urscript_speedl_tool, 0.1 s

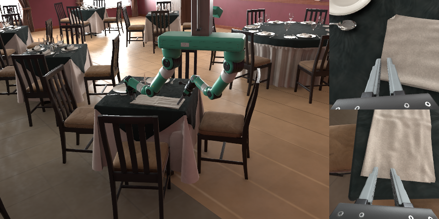R 77 980 2237, -52 84 17, 31 0 95, 30. L -296 981 2353, 2 84 54, 100 2 -7, 14. Base. Camera 1757, -2 42 91, 100 4 0

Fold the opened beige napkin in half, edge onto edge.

speedl(in_tool([0.010, 0.154, -0.022, -0.09, 0.17, 0.20]), a=5) # right
rq_move(161) # right
speedl(in_tool([0.126, 0.027, 0.051, -0.09, -0.01, 0.68]), a=5) # left
rq_move(194) # left
set_base([0.000, 0.000, 0.00])
